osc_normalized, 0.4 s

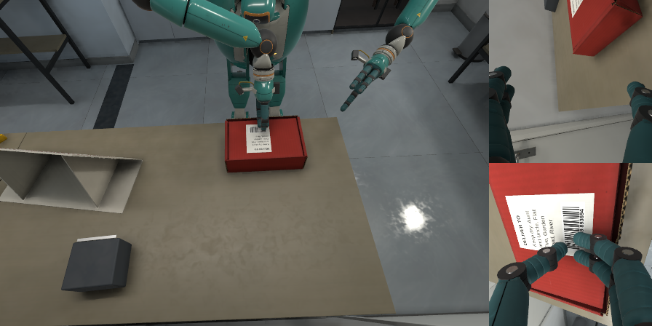R 481 -8 893, 38 0 -93, -93 0 -38, 6, tips 0 -12 145, 12 11 147, -12 11 147. L 454 251 963, 65 -67 -36, -37 14 -92, 126, tips 0 76 145, 12 -74 147, -12 -74 147. Base. Camera 979 -64 1491, -51 -1 -86, 3 100 -4

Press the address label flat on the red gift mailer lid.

[-0.008, -0.042, 0.219, 0.016, -0.005, 0.007, 0.65, 0.000, -0.050, 0.000, 0.000, 0.015, -0.010, 0.000, 0.022, -0.014, 0.000, 0.000, 0.000, 0.000, 0.000, 0.000, -1.00, 0.000, 0.000, 0.000, 0.000, 0.000, 0.000, 0.000, 0.000, 0.000, 0.000, 0.000, 0.000]
